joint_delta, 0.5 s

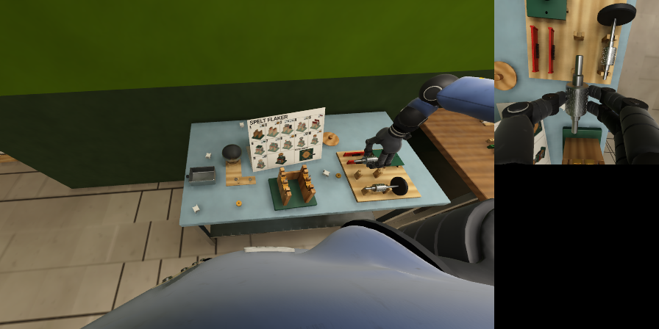R joints 92 92 -110 112 -73 -8 -65, 481 -681 192, 1 -1 -100, -100 10 -1, 32, tips 0 -28 176, 15 27 178, -15 27 178. Torso joints 925. Base. Camera 123 -26 894, 53 -10 -84, -20 -98 -1

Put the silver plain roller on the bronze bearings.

R487458528585471484612485t500523491i500482494m500482494 T507 B500500500
